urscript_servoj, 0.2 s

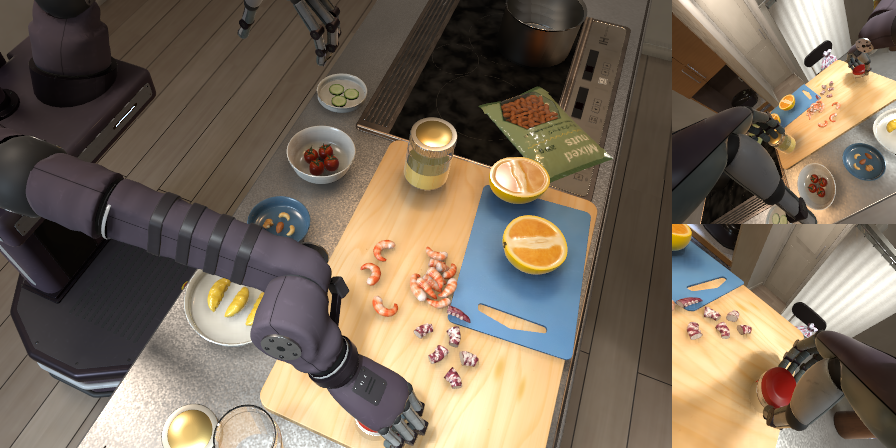R joints 2 69 9 38 -39 38 14, 879 -242 72, 2 -1 -100, 100 1 2, 55, tips 15 9 140, 21 79 140, 4 79 140, -12 74 136, -27 76 121. L joints -77 8 -53 111 -37 41 42, 564 129 333, 0 0 -100, -100 0 0, 114, tips 15 24 137, 21 -109 141, 4 -109 141, -13 -110 136, -28 -111 118. Torso joints 533. Camera 920 -481 874, -23 52 -82, 91 41 0
servoj([0.0356, 1.2030, 0.1545, 0.6686, -0.6758, 0.6645, 0.2499]) # right
rq_move(132) # right
set_thumb([0.015, 0.009, 0.140]) # right
set_index([0.021, 0.079, 0.140]) # right
set_middle([0.004, 0.079, 0.140]) # right
set_ring([-0.012, 0.074, 0.136]) # right
set_little([-0.027, 0.076, 0.121]) # right
servoj([-1.3387, 0.1469, -0.9295, 1.9415, -0.6524, 0.7208, 0.7384]) # left
rq_move(0) # left
set_thumb([0.015, 0.024, 0.137]) # left
set_index([0.021, -0.109, 0.141]) # left
set_middle([0.004, -0.109, 0.141]) # left
set_ring([-0.013, -0.110, 0.136]) # left
set_little([-0.028, -0.111, 0.118]) # left
set_torso([0.533])

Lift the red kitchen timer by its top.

rq_move(165) # right
set_thumb([0.016, 0.027, 0.138]) # right
set_index([0.020, 0.065, 0.138]) # right
set_middle([0.004, 0.073, 0.139]) # right
servoj([-1.4448, 0.1891, -1.0622, 1.9310, -0.5766, 0.6960, 0.6848]) # left
set_thumb([0.015, 0.019, 0.138]) # left
set_index([0.021, -0.103, 0.141]) # left
set_middle([0.004, -0.103, 0.140]) # left
set_ring([-0.013, -0.104, 0.136]) # left
set_little([-0.028, -0.107, 0.120]) # left
